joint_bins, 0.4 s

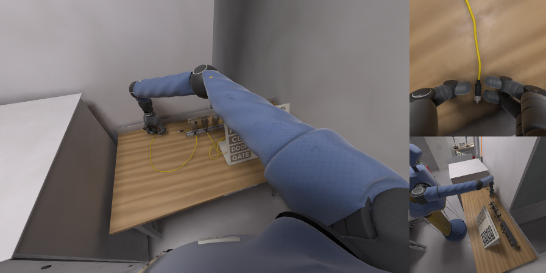R joints 85 -4 -113 50 -70 10 87, 915 129 2, 0 -1 -100, 50 87 0, 23, tips 0 -24 158, 15 22 160, -15 22 160. Torso joints 806. Base. Head -15 48. Camera 135 -22 770, 64 -17 -75, -26 -97 0

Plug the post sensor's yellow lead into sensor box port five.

128 128 128 128 128 128 128 19 128 133 128 128 123 127 128 122 127 128 128 128 128 128 128
